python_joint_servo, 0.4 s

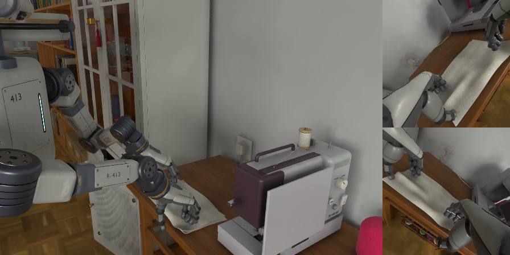R joints 78 28 -100 93 66 -38 27, 464 27 27, -5 6 -100, 66 76 2, 52, tips 15 13 124, 21 80 126, 4 80 125, -13 81 122, -27 83 110. L joints 0 32 -21 133 0 -97 54, 372 205 23, 1 1 -100, -91 -41 -1, 54, tips 15 -12 124, 21 -81 125, 4 -81 125, -13 -81 121, -28 -83 109. Torso joints 492. Camera 651 -641 512, -20 93 -32, 98 21 0
right.servo_j([1.359, 0.496, -1.753, 1.620, 1.148, -0.657, 0.465])
right.gripper.move(0.052)
right.move_thumb(0.015, 0.013, 0.124)
right.move_index(0.021, 0.080, 0.126)
right.move_middle(0.004, 0.080, 0.125)
right.move_ring(-0.013, 0.081, 0.122)
right.move_little(-0.027, 0.083, 0.110)
left.servo_j([0.005, 0.559, -0.362, 2.329, -0.002, -1.701, 0.950])
left.gripper.move(0.054)
left.move_thumb(0.015, -0.012, 0.124)
left.move_index(0.021, -0.081, 0.125)
left.move_middle(0.004, -0.081, 0.125)
left.move_ring(-0.013, -0.081, 0.121)
left.move_little(-0.028, -0.083, 0.109)
torso.move(0.492)

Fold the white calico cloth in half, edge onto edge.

right.servo_j([1.327, 0.491, -1.762, 1.600, 1.124, -0.634, 0.461])
right.move_index(0.021, 0.081, 0.126)
left.servo_j([-0.016, 0.558, -0.370, 2.304, -0.017, -1.659, 0.959])
left.gripper.move(0.053)
left.move_middle(0.004, -0.082, 0.125)
left.move_ring(-0.013, -0.082, 0.121)
left.move_little(-0.027, -0.083, 0.109)
